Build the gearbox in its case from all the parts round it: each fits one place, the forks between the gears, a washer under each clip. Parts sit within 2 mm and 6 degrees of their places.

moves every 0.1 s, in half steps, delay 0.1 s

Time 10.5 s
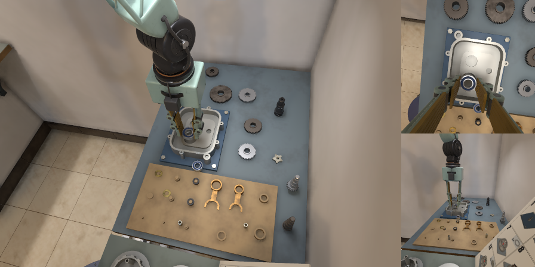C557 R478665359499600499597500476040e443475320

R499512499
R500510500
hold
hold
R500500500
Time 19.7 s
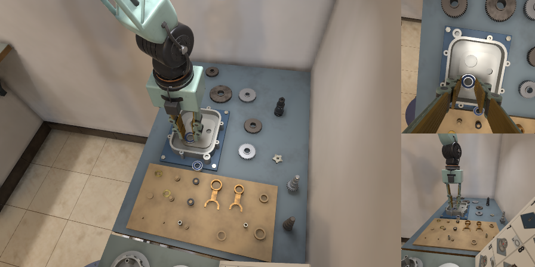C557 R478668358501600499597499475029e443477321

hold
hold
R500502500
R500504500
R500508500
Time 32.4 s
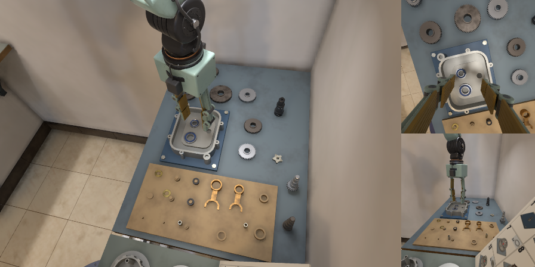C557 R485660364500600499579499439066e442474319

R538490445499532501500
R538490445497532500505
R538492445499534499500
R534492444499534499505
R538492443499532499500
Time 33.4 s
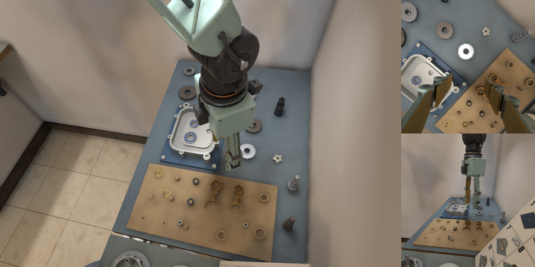C557 R505655333499600500529500404082e454470297

R537496431497534500500
R538498430499532499500
R538500430499532499500
R539498433499532499503
R539500435496530499500
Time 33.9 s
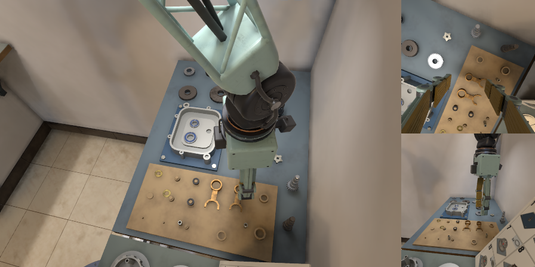C557 R514654314498600500498500400086e460469285

R533500441496528499500
R526502456497522500500
R515502471499514499500
R506502487
hold
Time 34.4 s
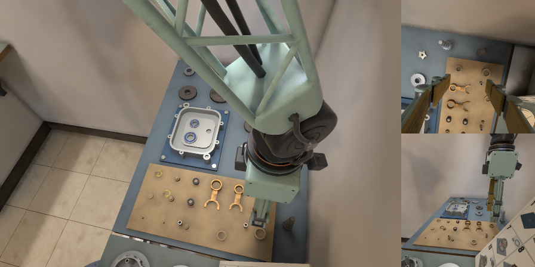C557 R522654300498600501476500403089e465469277

hold
R507502498497500497496
R517504493497500495482
R527508484497500492500
R537512474497500489483
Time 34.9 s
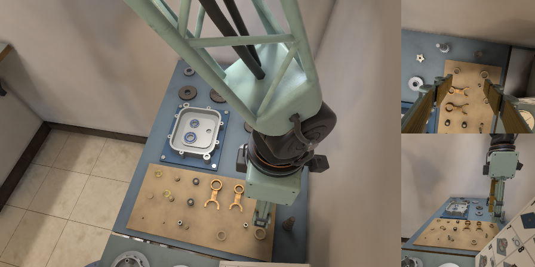C557 R524655299500600499475499403072e465470277

R543514466498500487500
R545516468496500486490
R540518474498500487500
R532522485498500490500
R523524489
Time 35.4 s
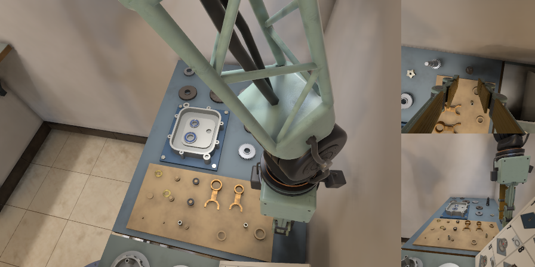C557 R534659292509600497475500403048e470473274

R515526495498500496496
R514526496
R511524499
R508518500
R506512500
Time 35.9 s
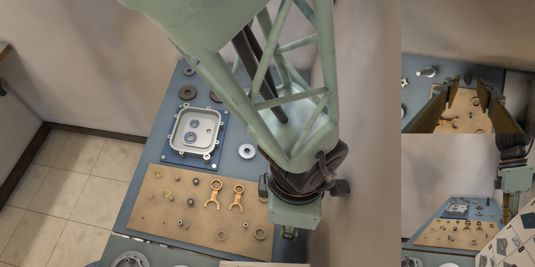C557 R539666290512599496475499403045e476478275

hold
hold
hold
R500500500500500500479
hold
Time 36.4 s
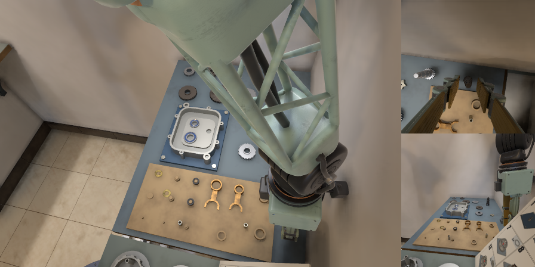C557 R539667290512599496475499403045e477479275

hold
hold
R500500500500500500484
hold
hold
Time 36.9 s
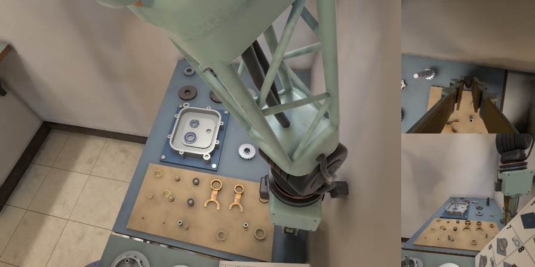C557 R539667290512599496475499403016e477479276

hold
hold
hold
R499494499
R499486499
R494472500
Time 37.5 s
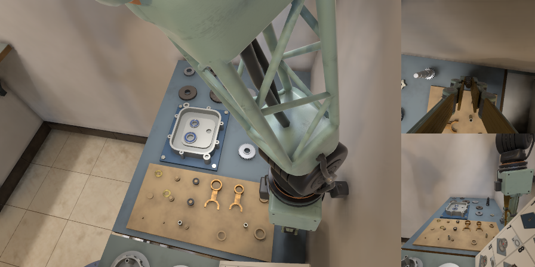C557 R539667290512599496475499403015e477479275

R486462504
R472450513
R462444522
R451448531
R444460542
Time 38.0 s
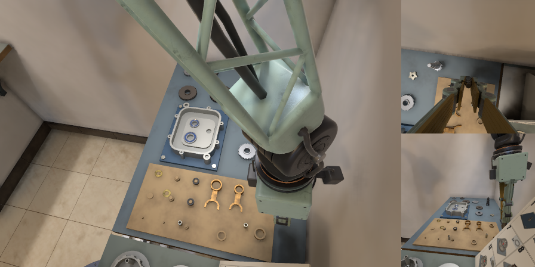C557 R533655294513599496475500403015e467470275

R437476553
R434490565
R434500578
R433504582
R427504582
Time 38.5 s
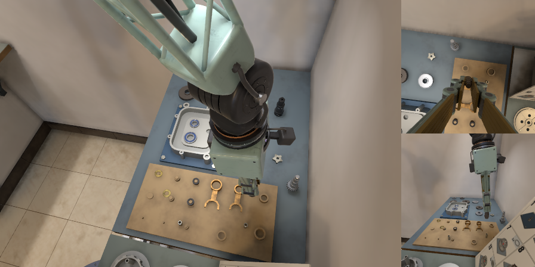C557 R516650310513599495475499403015e454464284

R424504580
R424504582
R426506587
R427504588
R430502585
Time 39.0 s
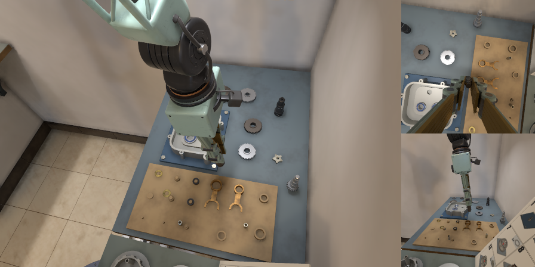C557 R496651333514599495475499403015e443463299

R434502580
R441504576
R449508567
R455510556
R466512542
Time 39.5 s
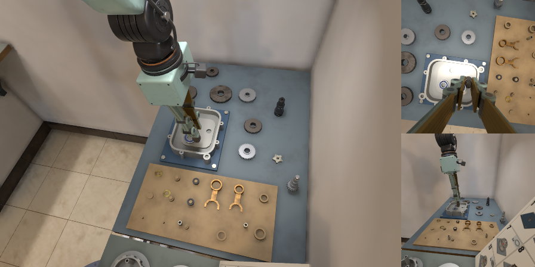C557 R480652352513599495475498403015e433465312

R475512528
R485514516
R492516506
R499516501
R500514500
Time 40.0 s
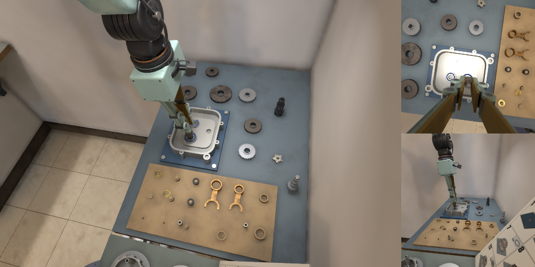C557 R475656358512599496475499403015e431467318

R500510500
R500506500
hold
hold
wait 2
R497500500
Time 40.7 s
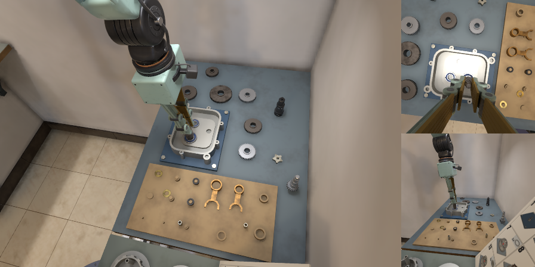C557 R475658358512599496475499403015e432469319

R497502500
R500504500
R500506500
R500506500
R500504500
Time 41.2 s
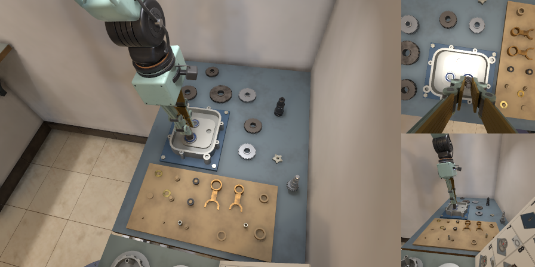C557 R475659358512599496475499403015e432470320

R500504500
hold
hold
hold
R500500500
R500502500
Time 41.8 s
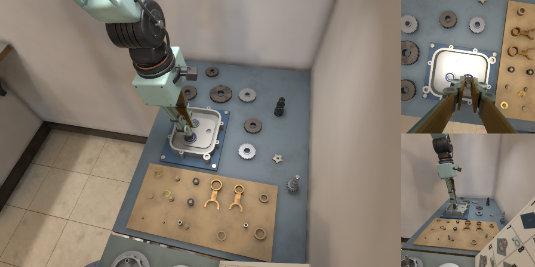C557 R475660358512599496475499403015e433470320

R500504500
R500506500
R500508500
R500508500
R501508499
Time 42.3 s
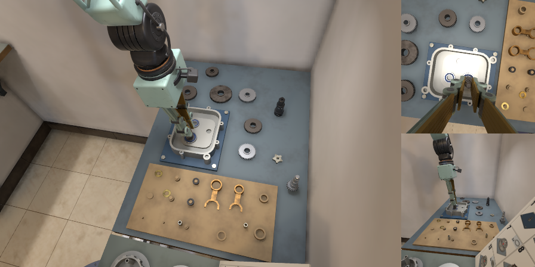C557 R475662358512599496475499403015e433471321

R501510499
hold
R500512497
hold
hold
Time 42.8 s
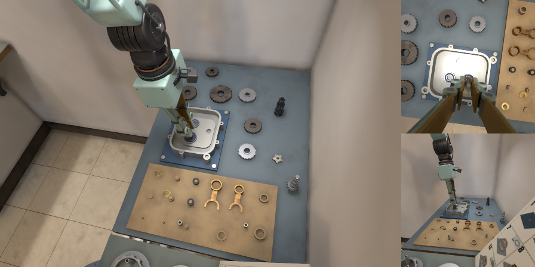C557 R475662358513599497475500403015e433471321

hold
R499510499
R500506500
R499504499
R499502499
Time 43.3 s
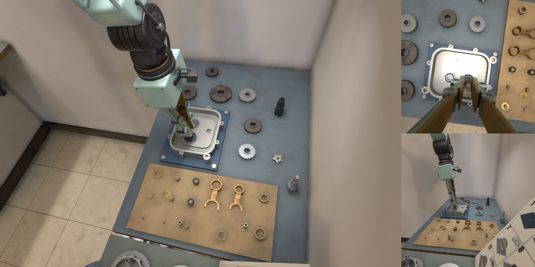C557 R475662358512599496475499403015e433471321

R499500499
R500502500499500501520
hold
hold
R500500500
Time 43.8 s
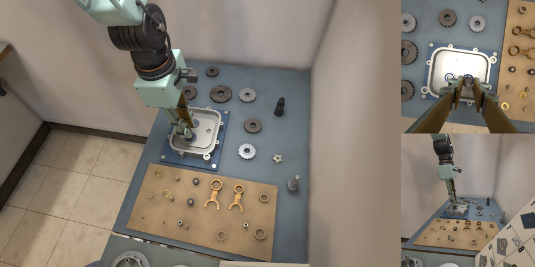C557 R475662358512599496475499403032e433471322

R501498499
R508496497
R518494495500500500506
R529490494
R537488495500500500503
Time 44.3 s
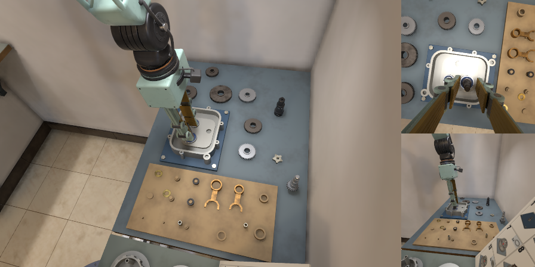C557 R478661357512599496475499403042e434471321

R534488495
R525492496
R513496498
hold
hold
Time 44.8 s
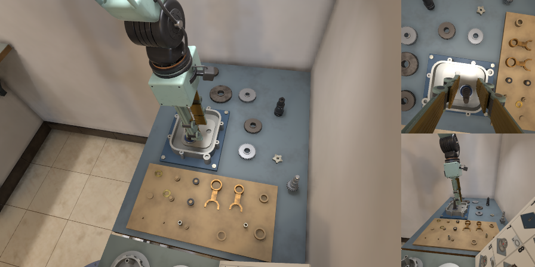C557 R484659356512599496475499403044e437471317

R511500491
R526500480500500500504
R549500463
R568502451
R582502441
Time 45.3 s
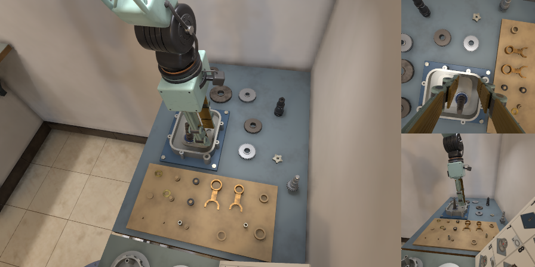C557 R492659350512599496475499403048e441471315

R586500440
R586500437500500497500
R587502435498500496503
R586502437498500496503
R586500443498500496503
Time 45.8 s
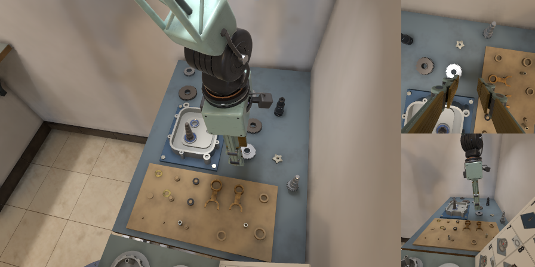C557 R515659334511599497475500403050e455473303

R581502449
R574506453499500499497
R564510461
R556514467
R547520475
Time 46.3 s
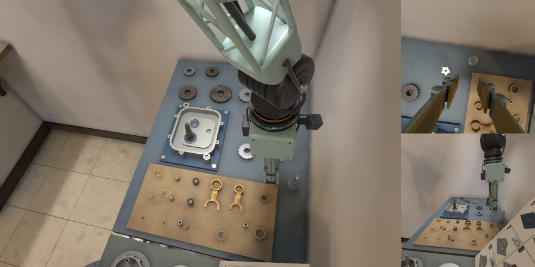C557 R534661321510599497475500403048e467478293

R541520481498502496497
R533518487
R529516491
R526514491
R525512493
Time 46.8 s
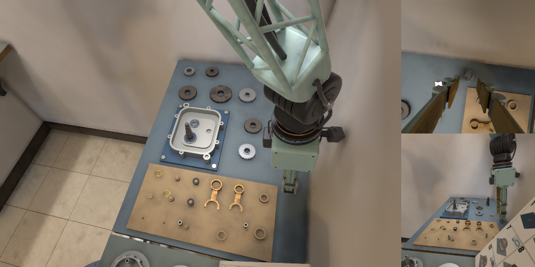C557 R544666317511599496475499403045e475483291

R518508495
R510506498500500497503
hold
R500500500500500500497
hold
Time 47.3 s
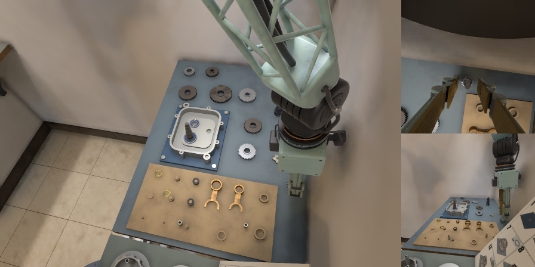C557 R547668316512599496475499403048e477486290

hold
hold
hold
R499500501500500500491
hold
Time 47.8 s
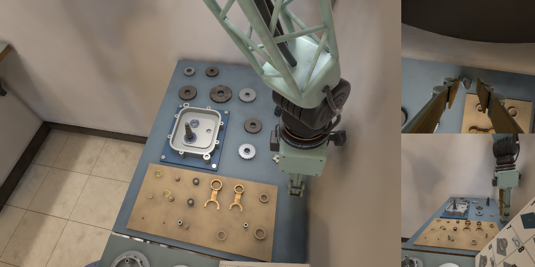C557 R547667316512599496475499403039e477486290

R499500501500500500492
hold
R501500501
hold
hold
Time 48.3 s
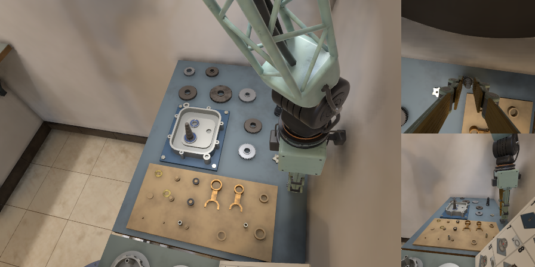C557 R547667316512599496475499403026e477486291

hold
hold
hold
R500500500500500500481
hold
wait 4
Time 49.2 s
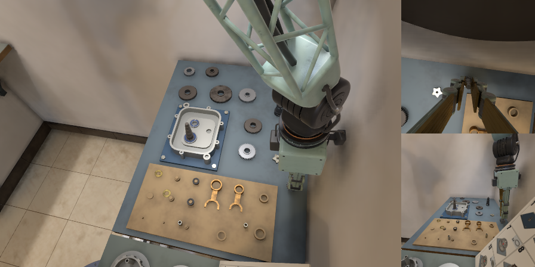C557 R547668316512599496475499403016e477486291

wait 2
R497494500
R496486502
R493472505
R489462509
R480454520
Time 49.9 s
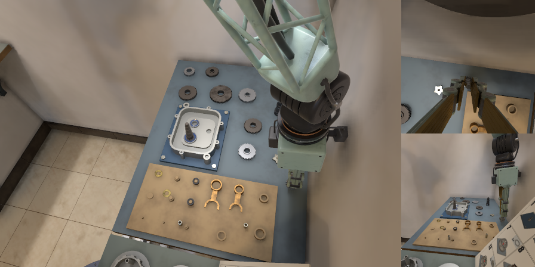C557 R546664317512599496475499403015e475484290

R473454530
R464456540
R457460548
R444470554
R433482561
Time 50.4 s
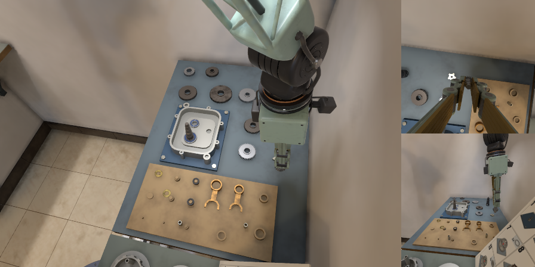C557 R538653325513599496475499403015e465476293

R425492570
R421496574
R419500570
R419500564
R420500566
